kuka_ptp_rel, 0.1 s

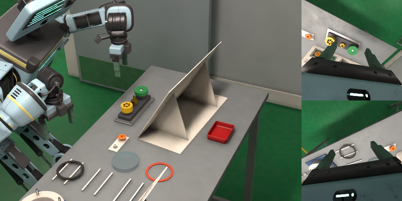R joints 111 74 -52 127 106 -115 81, 368 -354 134, 0 -1 -100, 42 91 -1, 110. L joints 134 13 -77 86 -77 107 -104, 489 23 179, 0 0 -100, 1 100 0, 86. Torso joints 357. Base. Camera 1087 -1619 1205, -23 79 -57, 97 25 -4

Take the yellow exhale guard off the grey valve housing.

R: PTP_REL {A1 -0.08, A2 0.05, A3 -0.03, A4 -0.03, A5 -0.07, A6 0.07, A7 -0.11}
L: PTP_REL {A1 0.58, A2 -3.77, A3 -2.84, A4 -5.01, A5 0.40, A6 -2.21, A7 -2.18}
L: GRIP(66.2)
